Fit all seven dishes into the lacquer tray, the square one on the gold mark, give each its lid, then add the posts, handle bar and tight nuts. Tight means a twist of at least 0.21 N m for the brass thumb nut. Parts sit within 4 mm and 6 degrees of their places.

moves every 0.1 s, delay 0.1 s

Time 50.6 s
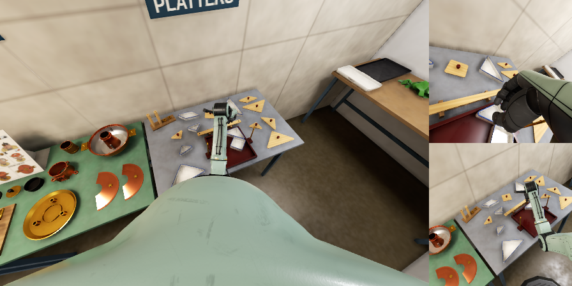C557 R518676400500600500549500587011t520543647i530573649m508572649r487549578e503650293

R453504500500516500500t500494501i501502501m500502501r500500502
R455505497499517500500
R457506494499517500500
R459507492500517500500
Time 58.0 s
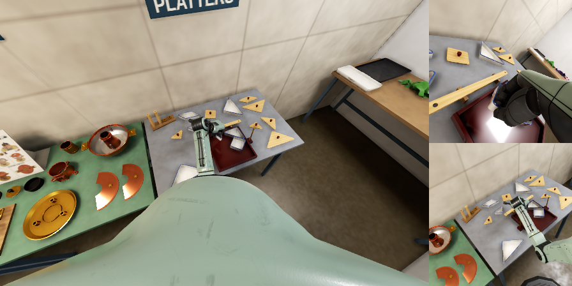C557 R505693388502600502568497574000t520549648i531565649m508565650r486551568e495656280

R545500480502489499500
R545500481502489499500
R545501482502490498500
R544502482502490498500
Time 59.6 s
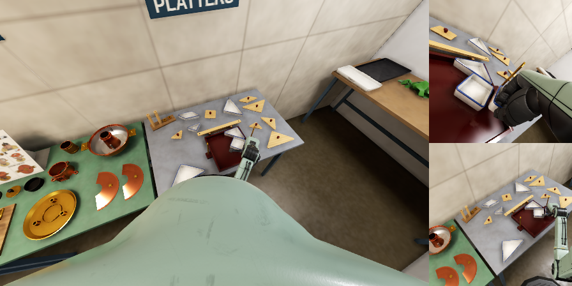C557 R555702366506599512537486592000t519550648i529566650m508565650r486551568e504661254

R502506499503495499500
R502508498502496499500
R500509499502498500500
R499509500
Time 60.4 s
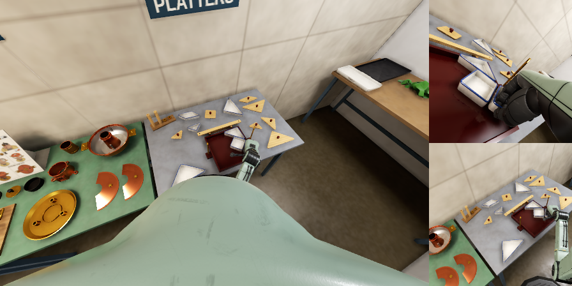C557 R555708366506598516532483593000t519550648i529566650m508565650r486551568e504661252

R501508501
R501506503
R501503504
R501501503
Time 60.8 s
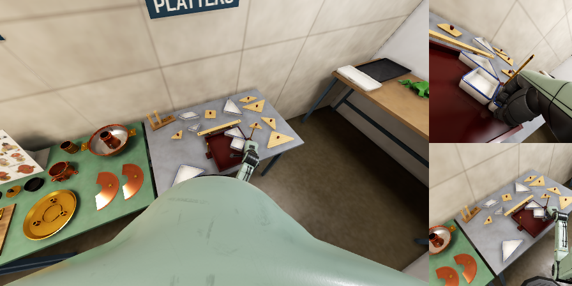C557 R555712367506598516532483593000t519550648i529566650m508565650r486551568e504661253

hold
hold
hold
R500500499t502516494i499491497m500491496
Rt500501500i500499500m500499500
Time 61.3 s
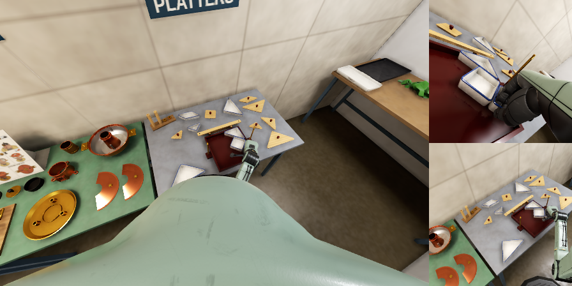C557 R556712368506598516532483593000t519549648i529566650m508565650r486551568e504661254

R500500500t500499500i500501500m500501500
hold
Rt500500499i500501499m500501499
Rt500500499
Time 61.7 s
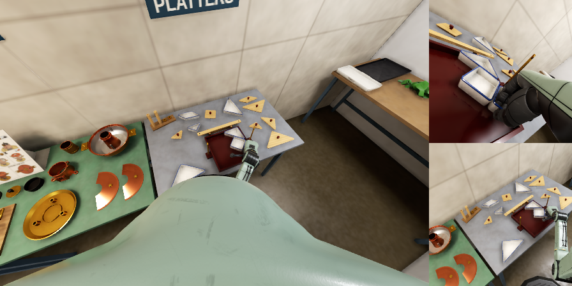C557 R556712368506598516532483593002t519547649i530568650m508567650r486551568e504661254

Rt500496500i499505500m499505500r500500501
Rt500493500i500506500m500505500r500498506
Ri501504500m500503500r500499506
Rt500497500i501500500r500499506
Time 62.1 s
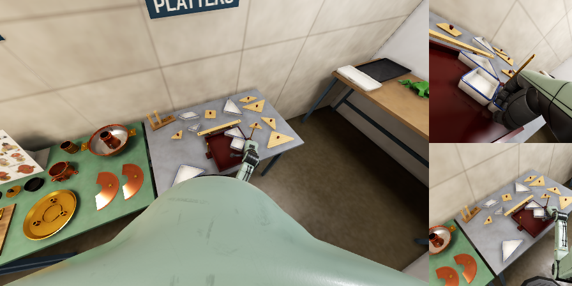C557 R556712368506598517532482593011t519542648i529573650m507572650r487550571e504661254

Ri501498500r500499506
Rr500499505
Rr500499504
hold
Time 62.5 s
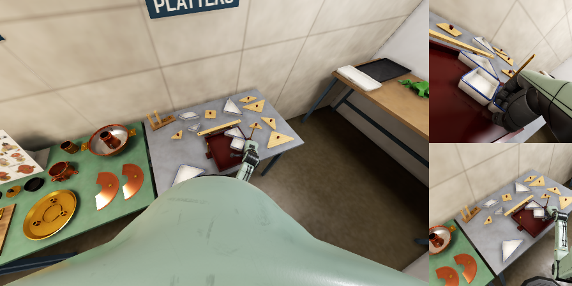C557 R556712368506598517532483593012t519540648i531571650m508572650r487549578e504661253

R500497500
R500493500
R499486501
R499478502
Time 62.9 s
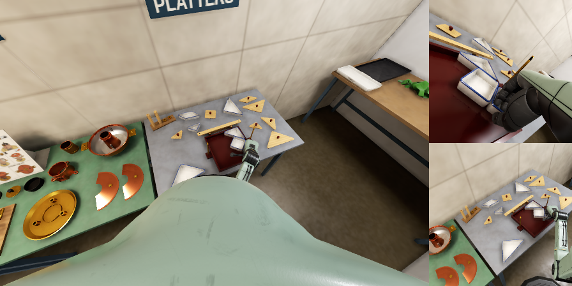C557 R556710368506598517532482593012t519540648i531571650m508572650r487548579e504661253

R496471505499499500500
R491469510499498500500
R489470513500498500500
R490474512500498500500
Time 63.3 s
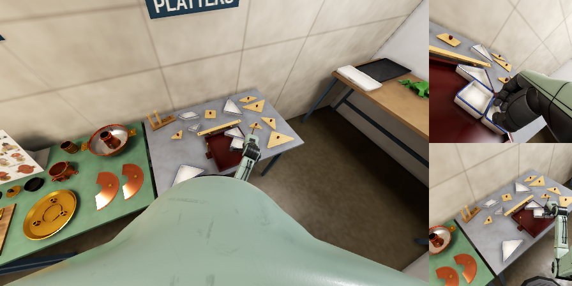C557 R554699370506599516531483594012t519540648i531571650m508572650r487548579e505661256

R491481509
R494487507500499500500
R496494504
R498498501
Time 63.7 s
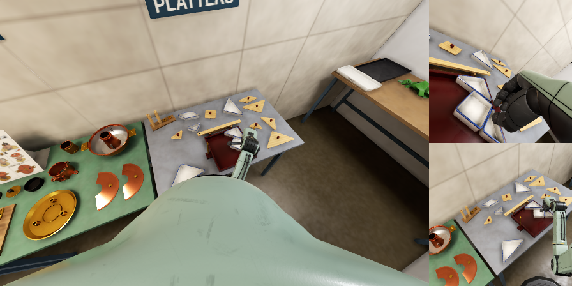C557 R550690375506598516528483594012t519540648i531571650m508572650r487548579e506661260

hold
hold
R497497499499498500500t500498500i500503500m501503500
R492494498499496501500t500497500
R486489497498494501500
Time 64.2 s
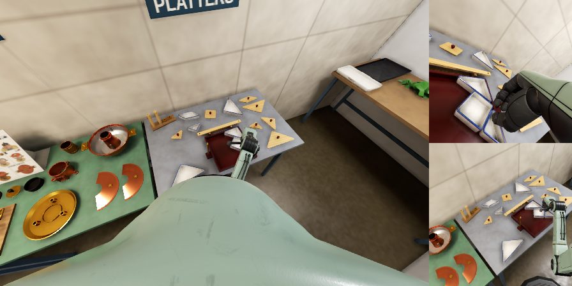C557 R549689375505599516527483595013t519540648i531572650m508572650r487548579e506660260

R481485496496492501500m500501500
R475479495495489501500
R470476494494487501500
R467474493494485501500
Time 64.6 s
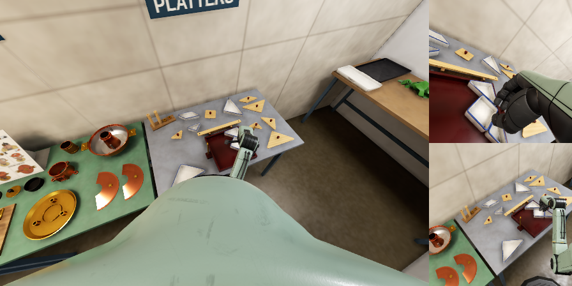C557 R540683373503599512516488598018t519537648i531574650m508575650r487548580e506660262

R464474493493484501500
R462477490493484501500
R462482488494484500500
R461489487495483500500
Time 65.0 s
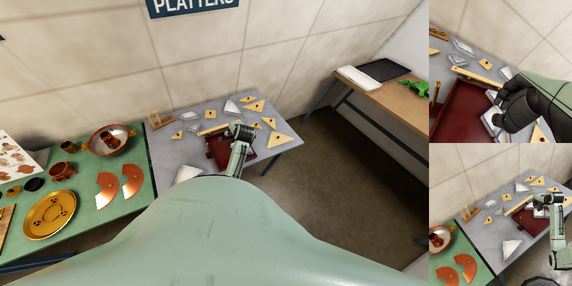C557 R527673370501600504496496600018t519537648i531574650m508575650r487548580e507659267

R460495487495483500500
R459499486496483500500
R459500484496483500500
R459501482496483500500
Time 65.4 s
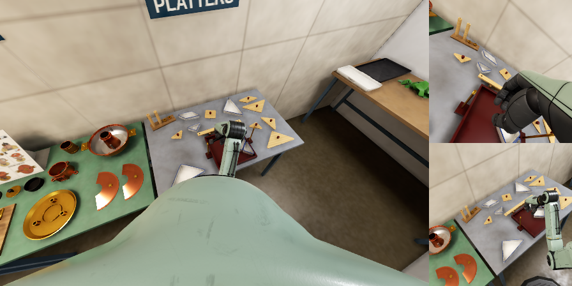C557 R508669363502600497469503595018t519537648i531574650m508575650r487548580e504659268

R459500482497483500500
R459500481497483500500
R458500480497483499500
R459500481497483499500
